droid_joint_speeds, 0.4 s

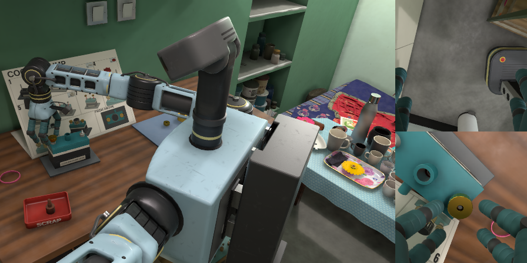R joints 87 4 -74 34 -106 96 102, 627 -106 117, 0 -1 -100, -28 96 -1, 36, tips 18 -26 131, 19 26 131, -19 26 131, -19 -26 131. L joints 31 119 -26 111 -64 88 -83, 337 472 221, 0 0 -100, 0 -100 0, 112, tips 19 66 131, 19 -66 131, -19 -66 131, -19 66 131. Torso joints 634. Base. Camera -160 576 811, 32 -78 -55, -89 -44 11

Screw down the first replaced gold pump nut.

[-0.01, 0.08, -0.07, 0.24, 0.09, 0.01, -1.64, 0.68, 0.000, 0.000, 0.000, 0.000, 0.000, 0.000, 0.000, 0.000, 0.000, 0.000, 0.000, 0.000, 0.00, 0.00, 0.00, 0.00, 0.00, 0.00, 0.00, 0.00, 0.000, 0.000, 0.000, 0.000, 0.000, 0.000, 0.000, 0.000, 0.000, 0.000, 0.000, 0.000, 0.000, 0.000, 0.000, 0.000]
